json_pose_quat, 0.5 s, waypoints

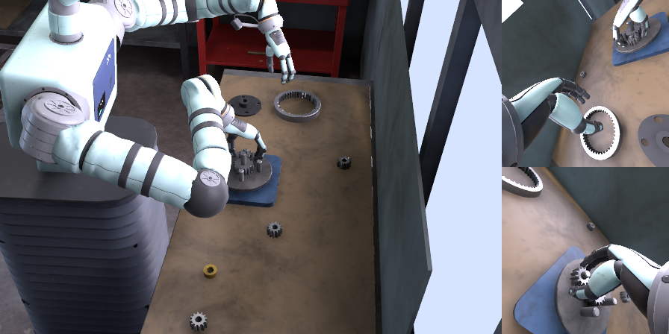R 419 -2 912, 0 0 -100, 100 -7 0, 40, tips 13 13 104, 20 66 105, 6 66 105. L 492 232 990, 0 0 -100, -63 78 -1, 47, tips 13 -9 105, 20 -69 105, 5 -69 105. Camera 484 -1050 1822, -4 74 -67, 100 5 0
{"right": {"position": [0.419, -0.002, 0.912], "rotation": [0.001, 0.733, 0.680, 0.000], "gripper": 0.040, "thumb": [0.013, 0.013, 0.104], "index": [0.020, 0.066, 0.105], "middle": [0.006, 0.066, 0.105]}, "left": {"position": [0.492, 0.232, 0.990], "rotation": [0.001, -0.334, 0.943, -0.003], "gripper": 0.047, "thumb": [0.013, -0.009, 0.105], "index": [0.020, -0.069, 0.105], "middle": [0.005, -0.069, 0.105]}}

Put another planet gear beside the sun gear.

{"right": {"position": [0.419, -0.002, 0.992], "middle": [0.006, 0.067, 0.105]}, "left": {"position": [0.492, 0.232, 0.994], "rotation": [0.001, -0.334, 0.943, -0.002], "gripper": 0.048, "thumb": [0.012, -0.009, 0.105], "index": [0.020, -0.070, 0.105]}}
